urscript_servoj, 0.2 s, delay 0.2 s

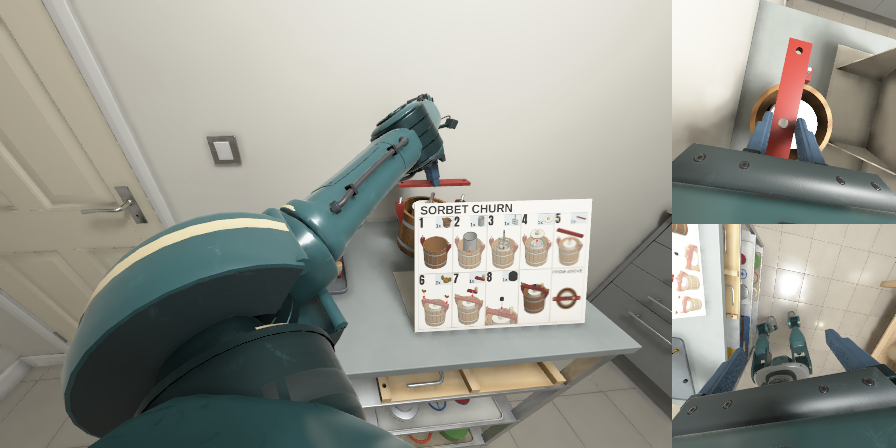R joints 111 31 -66 107 -60 115 -93, 337 -104 376, 0 0 -100, 0 -100 0, 110. L joints 108 18 118 32 -106 -80 -70, 631 505 237, 37 -16 -91, -40 -92 0, 32. Torso joints 456. Base. Head 62 35. Camera 71 78 512, 39 73 -57, 88 -47 0
servoj([1.9347, 0.5326, -1.1594, 1.8647, -1.0502, 2.0101, -1.6219]) # right
rq_move(0) # right
servoj([1.8923, 0.3072, 2.0678, 0.5561, -1.8426, -1.3945, -1.2239]) # left
rq_move(182) # left
set_torso([0.456])
set_base([0.000, 0.000, 0.0000])
set_head([1.0835, 0.6022])

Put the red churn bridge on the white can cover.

servoj([1.9339, 0.5306, -1.1607, 1.8650, -1.0515, 2.0090, -1.6208]) # right
servoj([1.9707, 0.1711, 2.0921, 0.8600, -1.8464, -1.3278, -1.3621]) # left
rq_move(253) # left
